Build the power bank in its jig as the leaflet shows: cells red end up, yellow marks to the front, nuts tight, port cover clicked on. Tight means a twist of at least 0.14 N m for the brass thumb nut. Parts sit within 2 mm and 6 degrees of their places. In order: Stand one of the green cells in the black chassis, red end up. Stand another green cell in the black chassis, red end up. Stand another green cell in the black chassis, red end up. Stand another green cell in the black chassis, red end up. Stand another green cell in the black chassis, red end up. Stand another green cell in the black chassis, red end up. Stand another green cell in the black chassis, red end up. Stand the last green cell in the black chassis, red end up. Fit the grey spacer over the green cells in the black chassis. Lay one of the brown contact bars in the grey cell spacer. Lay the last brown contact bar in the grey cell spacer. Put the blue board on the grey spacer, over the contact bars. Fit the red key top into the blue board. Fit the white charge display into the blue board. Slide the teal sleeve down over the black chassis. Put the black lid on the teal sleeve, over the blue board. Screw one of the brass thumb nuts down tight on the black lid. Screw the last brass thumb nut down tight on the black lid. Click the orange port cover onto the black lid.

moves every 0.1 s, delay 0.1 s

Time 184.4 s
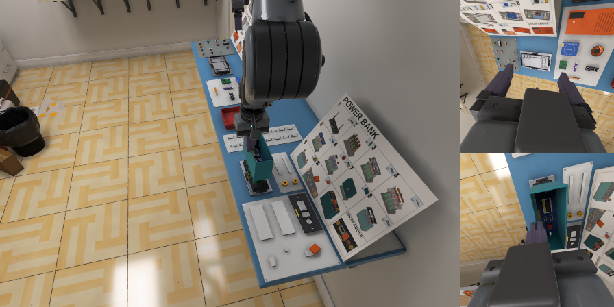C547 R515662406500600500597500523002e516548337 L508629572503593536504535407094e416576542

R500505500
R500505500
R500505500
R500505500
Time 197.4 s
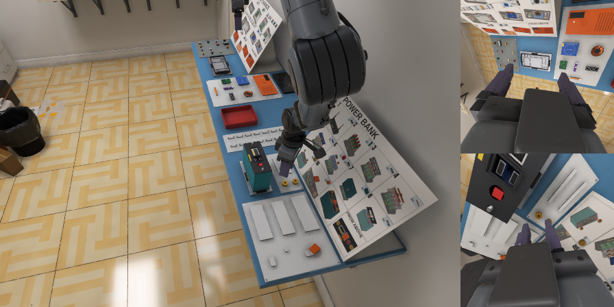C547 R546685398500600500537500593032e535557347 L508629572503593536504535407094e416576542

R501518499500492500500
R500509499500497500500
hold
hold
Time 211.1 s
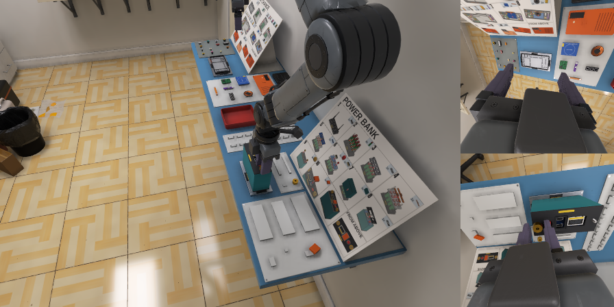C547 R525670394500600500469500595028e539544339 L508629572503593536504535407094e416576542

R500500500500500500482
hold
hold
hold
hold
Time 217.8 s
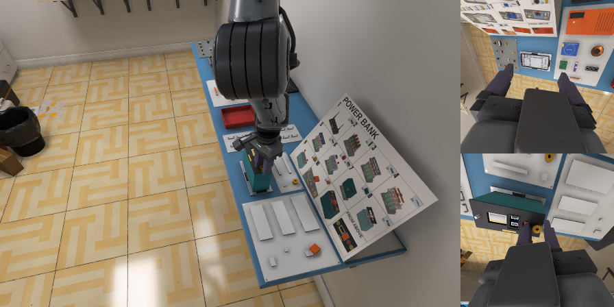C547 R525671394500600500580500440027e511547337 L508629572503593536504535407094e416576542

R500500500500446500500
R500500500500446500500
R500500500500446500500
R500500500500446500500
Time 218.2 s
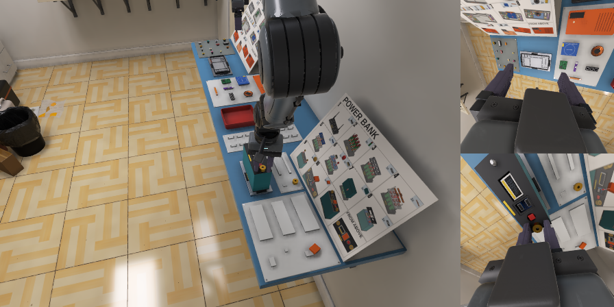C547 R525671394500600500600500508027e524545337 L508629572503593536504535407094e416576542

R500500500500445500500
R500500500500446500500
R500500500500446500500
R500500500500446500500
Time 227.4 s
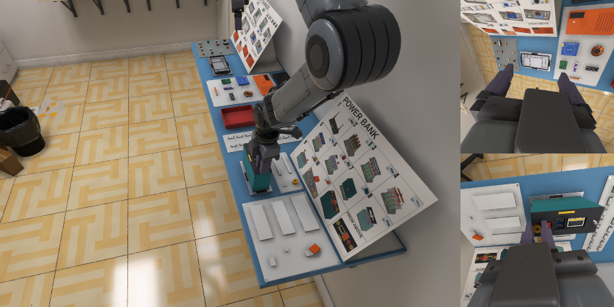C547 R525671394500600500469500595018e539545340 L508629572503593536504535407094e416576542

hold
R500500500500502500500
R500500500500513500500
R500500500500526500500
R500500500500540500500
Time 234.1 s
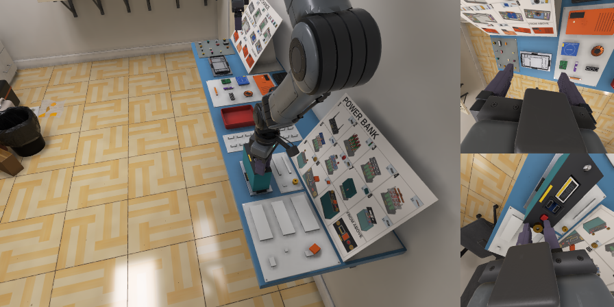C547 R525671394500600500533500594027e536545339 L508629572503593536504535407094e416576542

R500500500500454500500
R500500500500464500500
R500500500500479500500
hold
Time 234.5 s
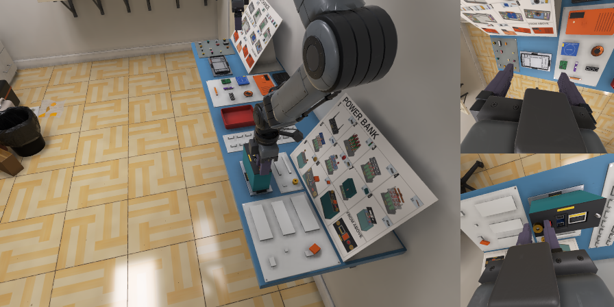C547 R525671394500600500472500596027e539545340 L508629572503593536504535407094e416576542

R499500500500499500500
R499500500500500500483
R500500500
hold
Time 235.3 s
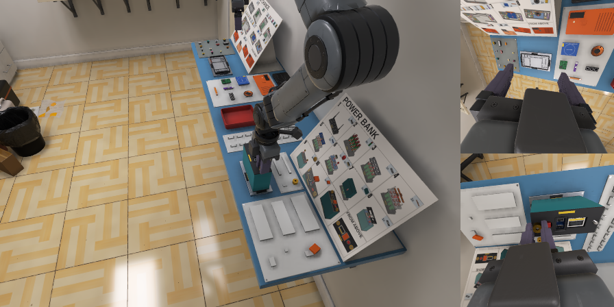C547 R525671394500600500469500595018e539545340 L508629572503593536504535407094e416576542

R500500499500512500500
R500500500500525500500
R500500500500537500500
R500500500500545500500
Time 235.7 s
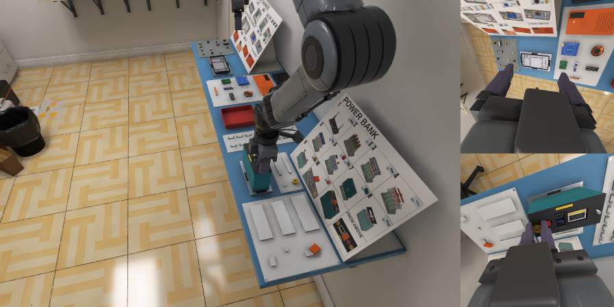C547 R525671394500600500512500599017e537545339 L508629572503593536504535407094e416576542

R500500500500549500500
R500500500500550500500
R500500500500551500500
R500500500500550500500
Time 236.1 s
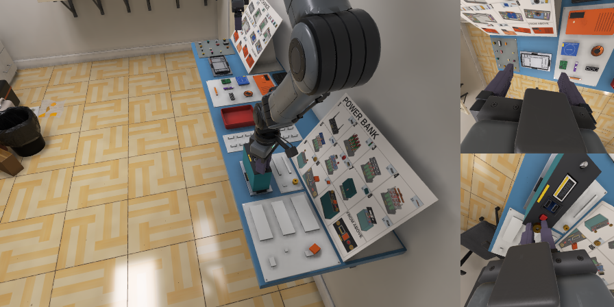C547 R525671394500600500578500563017e532545338 L508629572503593535504535407094e416576542

R500500500500550500500
R500500500501550500500
R500500500501551500500
R500500500500551500500
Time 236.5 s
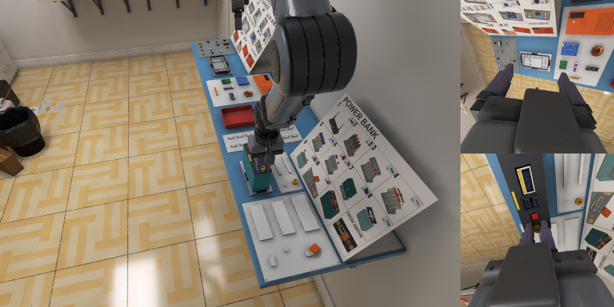C547 R525671394500600500600500490017e524546337 L508629572503593535504535407094e416576542

R500500500500550500500
R500500500500550500500e471503500
R500500500500550500500
R500500500501551500500
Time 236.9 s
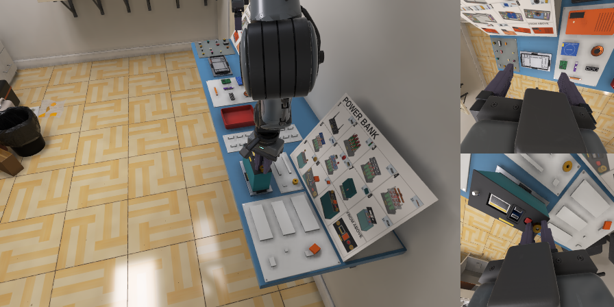C547 R525671394500600500572500430017e512547337 L508629572503593535504535407094e416576542

R500500500501550500500
R501500500500550500500
R501500500500550500500
R501500500500551500500
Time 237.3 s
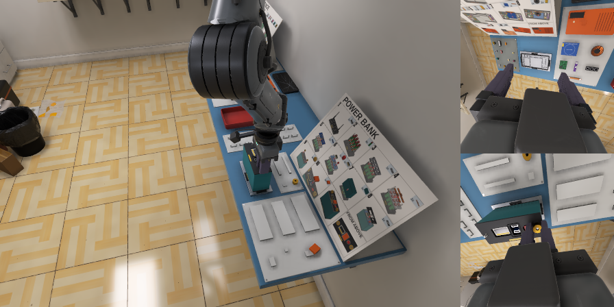C547 R525671394500600500503500400017e495550341 L507629572503593535504535407094e416576542

R501500500500550500500
R501500500500550500500e459508524
R501500500500551499500
R501499499500550499500
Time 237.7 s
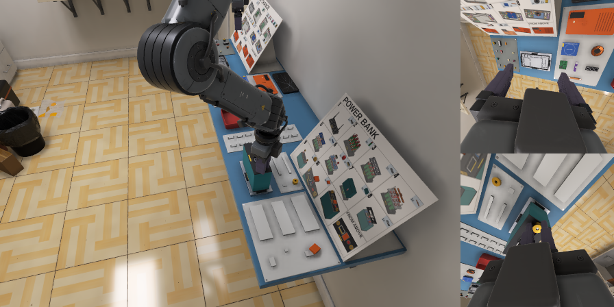C547 R525671394500600500426500433017e476554352 L507629572503593536504535407094e416576542

R501499499500542500500e469507531
R501500499500533500500
R501500499500520499500
hold
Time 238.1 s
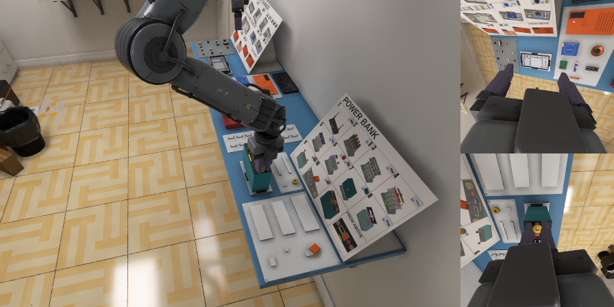C547 R524671394500600500405500467018e466556363 L507629572503593536504535407094e416576542

hold
R502499500500517500500
R502499500500531500500e483507527
R501500499500523500500
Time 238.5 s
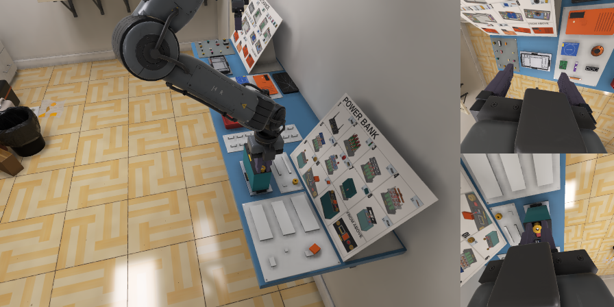C547 R525671394500600500400500495018e462558369 L507629572503593536504535407094e416576542

hold
hold
R501500500500517499500
R501500500500531499500
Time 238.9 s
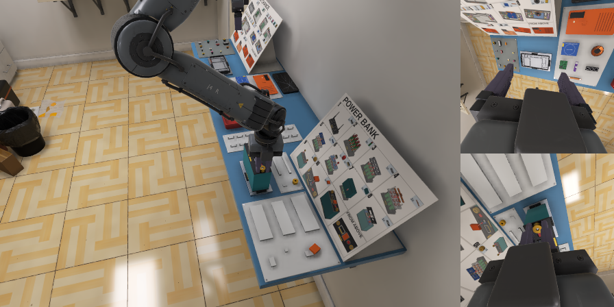C547 R524671394500600500401500514019e459559374 L507629572503593535504535407094e416576542

R501500501500523500500
hold
hold
hold
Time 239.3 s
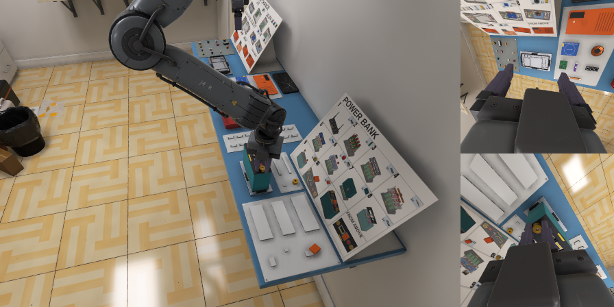C547 R524671394500600500404500527019e457560380 L507629572503593536504535407094e416576542

R501500500500500499515
R501500500500500499509
hold
hold
R500499500
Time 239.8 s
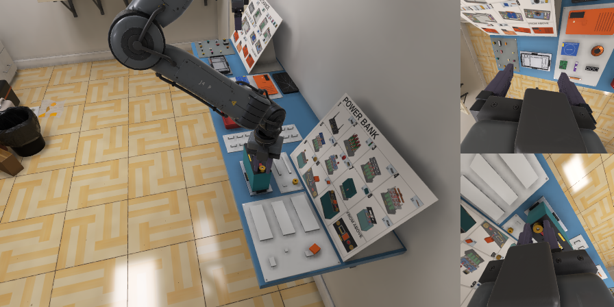C547 R525671394501600500404501527028e457560380 L508629572503593536504535407094e416576542

R500497500500499500500
R502494500500496500504
R505491501500490500500e505497488
R508490502500484500500e509498482
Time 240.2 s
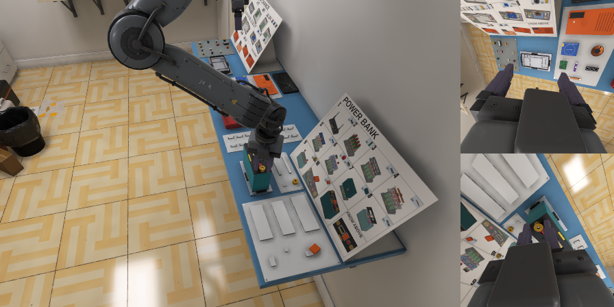C547 R526669394501600500402501520028e457559378 L507629572503593536504535407094e416576542

R512492502500476501500e515501477
R514494503500471501500
R516496503499469500500
R517498504500467500500
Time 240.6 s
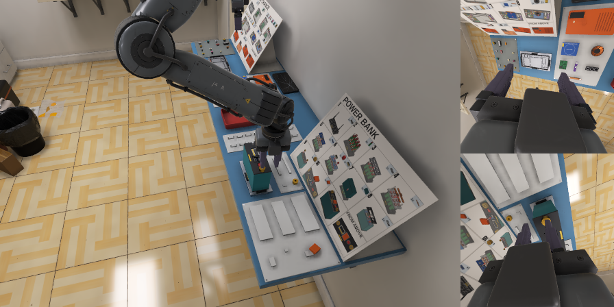C547 R532666395500600500402500478032e465560367 L508629572503593535504535407094e416576542

R517499503500467500500e531503474
R517500503500468500500e533502475
R517500503500468500500
R517500504500467500500
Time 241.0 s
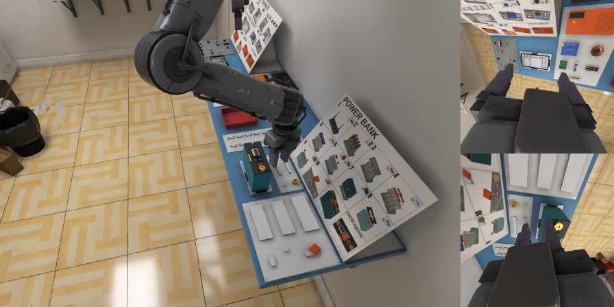C547 R540666397501600499425500434032e479561357 L508629572503593536504535407094e416576542

R517500503500467500500
R516501503500468501500
R515504503500468501500
R515506504500468500500e537500487
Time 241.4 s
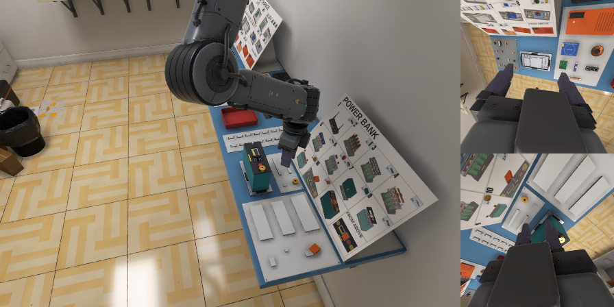C547 R547666398500600499467500406032e494562351 L508629572503593536504535407094e416576542

R514508503500468500500
R513510502500468500500
R510512502500467500500
R508513502500467500500
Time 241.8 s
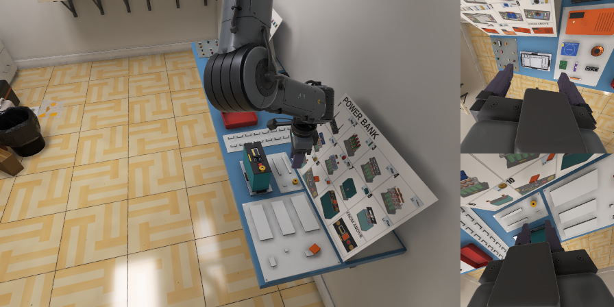C547 R552670399501600499510499401032e509561347 L508629572503593536504535407094e416576542

R506515501500468500500
R504516500500468500500
R503517500500468500500
R503517501500468500500
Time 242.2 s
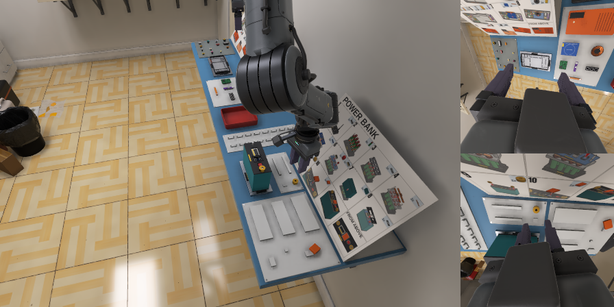C547 R554678399501600499562499421032e520561347 L508629572503593536504535407094e416576542

R503517501500467500500
R503516501500469500500
R502516501500474500500
R502516500500479500500
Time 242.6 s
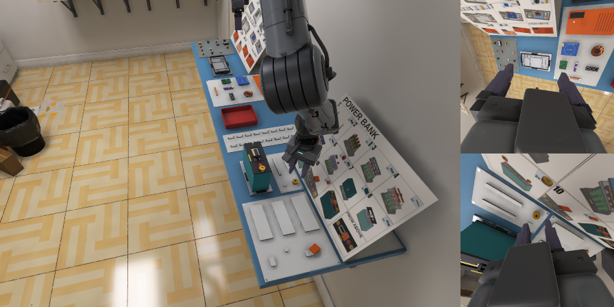C547 R556686400501600500590499457032e528563350 L508629572503593536504535407094e416576542

R501513500500486500500
R501509500500493500500
R500505501
hold
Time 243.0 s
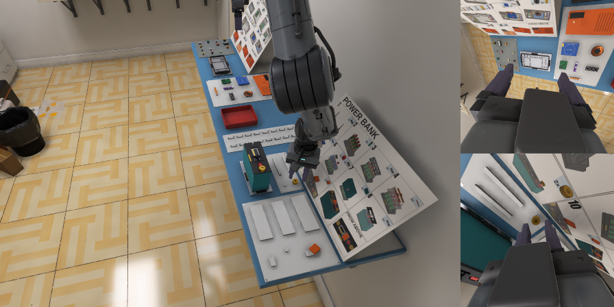C547 R556690400501600500595499470032e529565352 L508629572503593536504535407094e416576542

R500500500500500500500
R500500499
hold
hold
hold
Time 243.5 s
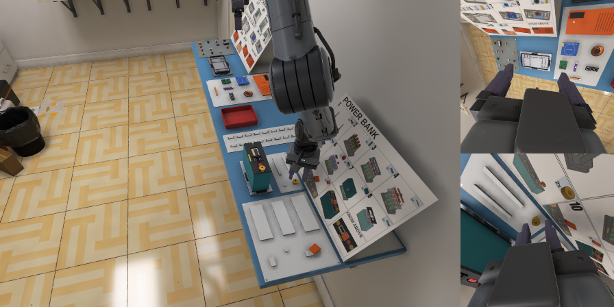C547 R556690400501600500595499470032e529565352 L508629572503593536504535407094e416576542

R499507501
R498514501500500501500
R498515502
R500510501
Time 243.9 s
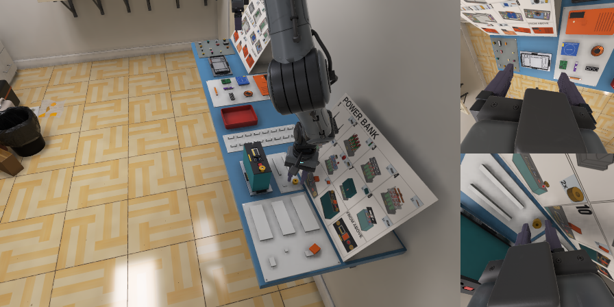C547 R555695400500600500595500470032e529568355 L508629572503593536504535407094e416576542

R500505500500499500500
hold
hold
R499500500500500500468
hold
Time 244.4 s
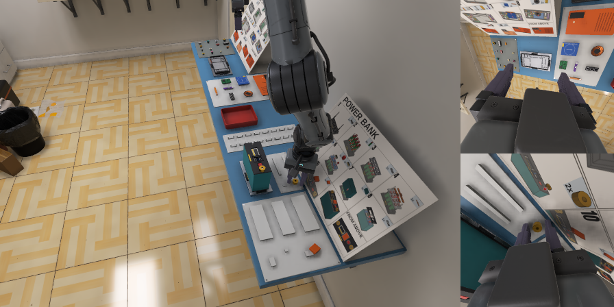C547 R555696400500600500596500471032e529568356 L508629572503593536504535407094e416576542

R500500500
hold
hold
hold
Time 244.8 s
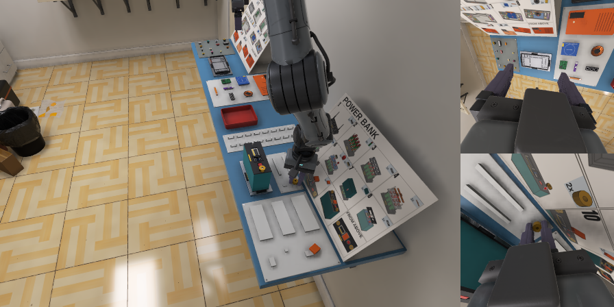C547 R555696400500600500596500471018e529568356 L508629572503593536504535407094e416576542

hold
hold
R500496500
R500491500500498500500
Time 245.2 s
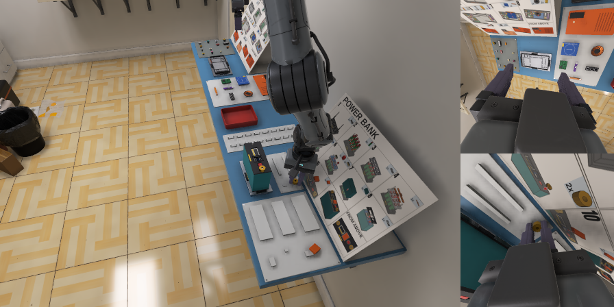C547 R555695400500600500596500471017e529568356 L508629572503593536504535407094e416576542

R499485500500493500500
R497480501500488500500
R496476502500481500500
R496474503500475500500
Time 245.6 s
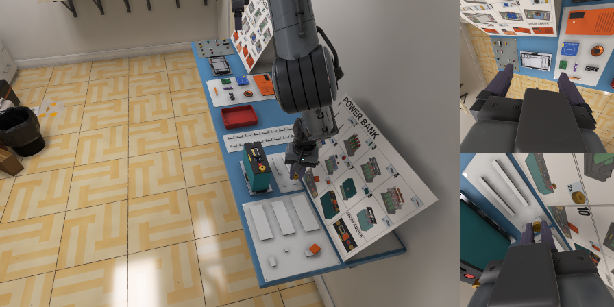C547 R554687401500600500599500489017e532562350 L507629572503593535504535407094e416576542

R495474503500471500500
R494474503500470500500
R493475504500469501500
R492476505500469501500
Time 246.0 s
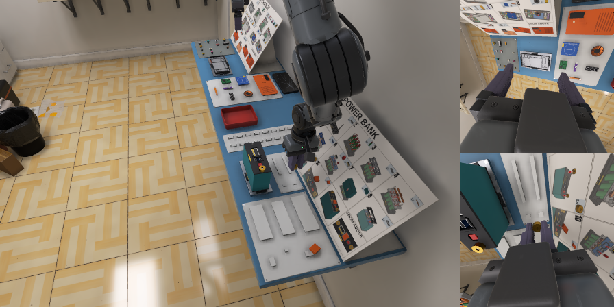C547 R552675402500600500594500534017e539554346 L508629572503593535504535407094e416576542

R489477507500469500500
R486480508500469500500
R484484510500469500500
R481486511501469500500
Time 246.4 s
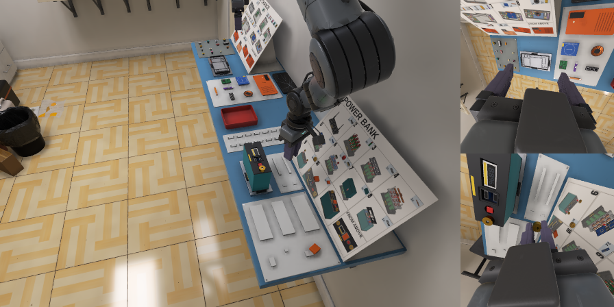C547 R545666407500600500562500578017e543549344 L508629572503593536504535407094e416576542

R479489512500469500500
R478493513500469500500
R477495515500469500500
R477495514500469500500
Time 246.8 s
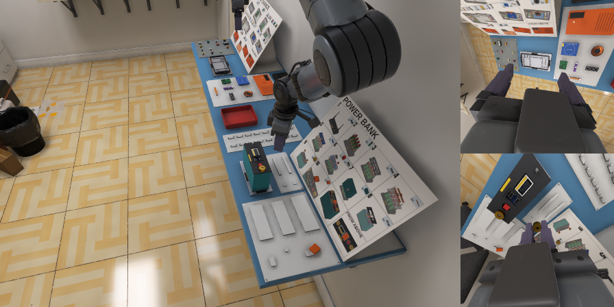C547 R535662412500600500519500598017e544550345 L508629572503593536504535407094e416576542

R477496514500469500500
R477497514500469500500
R476498514501469501500
R477500513501470500500
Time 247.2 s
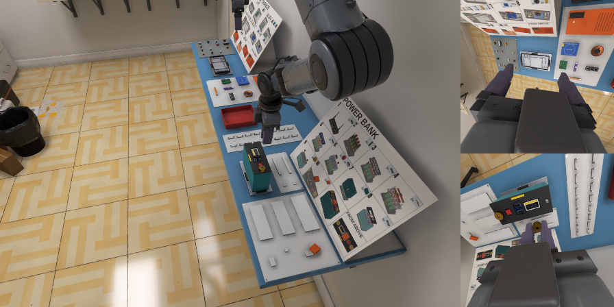C547 R526661418500600500478500597017e544554347 L508629572503593536504535407094e416576542

R481502511500474500500
R484504510500479500500
R490504506500486500500
R494504503500493500500
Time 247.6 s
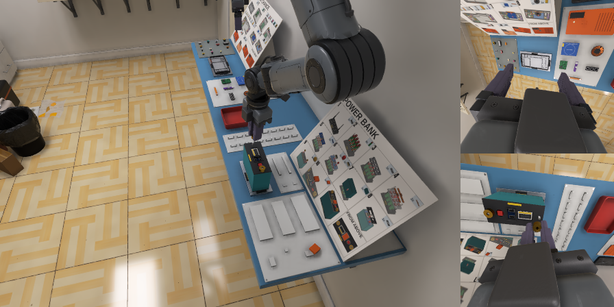C547 R519663422500600500447500585017e544558351 L508629572503593536504535407094e416576542

R498502501500497500500
hold
R500500500
hold
hold
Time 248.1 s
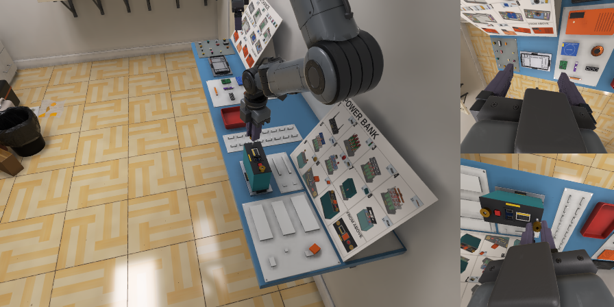C547 R518663422500600500446500584017e544558351 L508629572503593536504535407094e416576542

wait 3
R501500501
R501502501
R501504500
R500505500
R500506500
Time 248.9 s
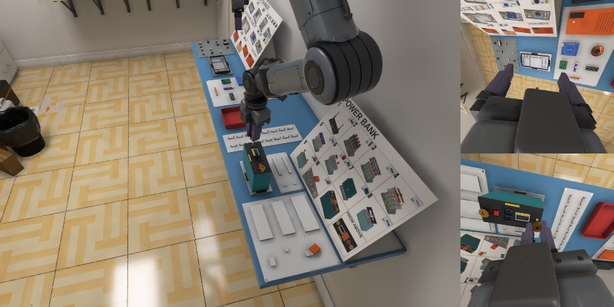C547 R519664422500600500446500584017e543559352 L508629572503593536504535407094e416576542

R500506500
R500505500
R500505500
R500506500
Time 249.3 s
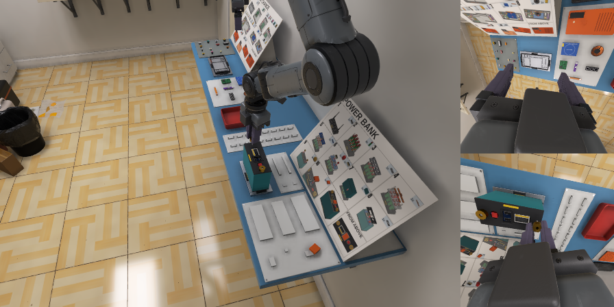C547 R518667422500600500446500584017e543560353 L508629572503593536504535407094e416576542

R500506500
R500505500
R500505500
R500500500
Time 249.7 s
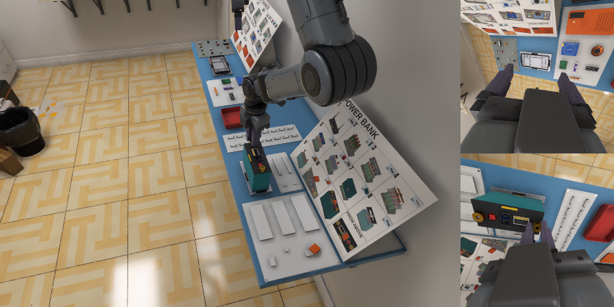C547 R519669422500600500446500584017e543561354 L508629572503593536504535407094e416576542

hold
hold
hold
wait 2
R500495500
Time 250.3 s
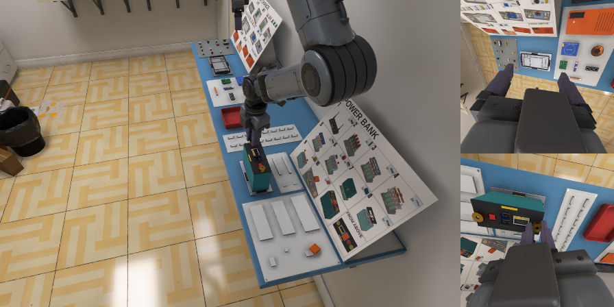C547 R519669422500600500446500584017e543561354 L508629572503593536504535407094e416576542

R500489500
R500487499
R500488500
R500493500
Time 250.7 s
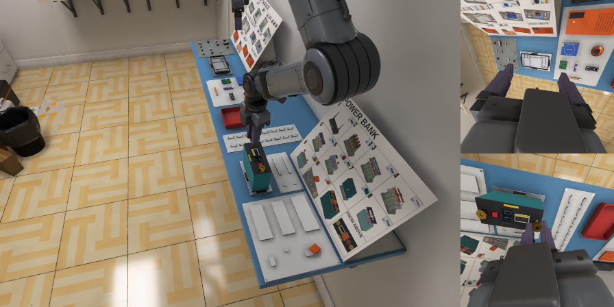C547 R519664422500600500446500584017e544559352 L508629572503593535504535407094e416576542

hold
hold
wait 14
R501502501
R501504501
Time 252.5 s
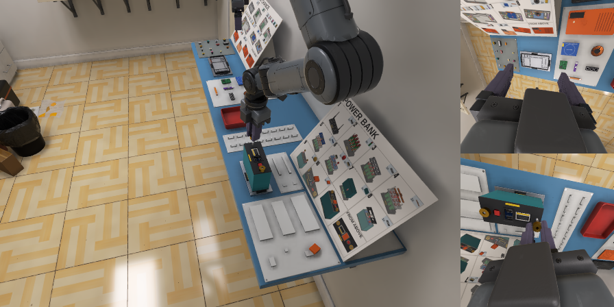C547 R519664422500600500446500584017e544559352 L508629572503593536504535407094e416576542

R500505500
R500506499
R500506500
R500505500
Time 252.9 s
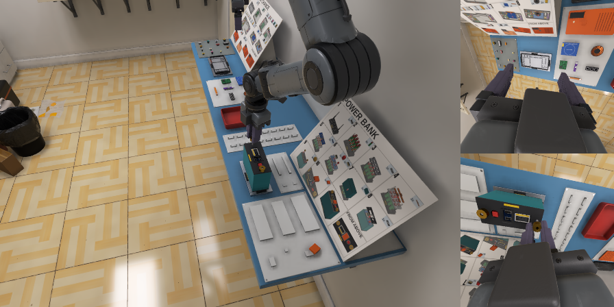C547 R519667423500600500446500584017e543560353 L508629572503593536504535407094e416576542

R500505500
R500506500
R500506500
R500505500
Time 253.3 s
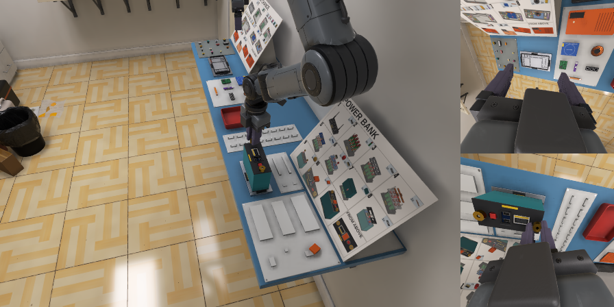C547 R519669422500600500446500584017e543561354 L508629572503593536504535407094e416576542

R500505500
R500504500
R500500500
hold
hold
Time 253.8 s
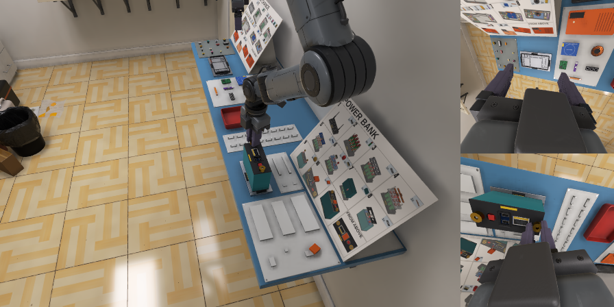C547 R519670422500600500446500584017e543561354 L508629572503593536504535407094e416576542

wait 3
R500500500500502500500
R500500500500513500500
R500501500500527500500
R500501500500540500500
R499501500500548500500
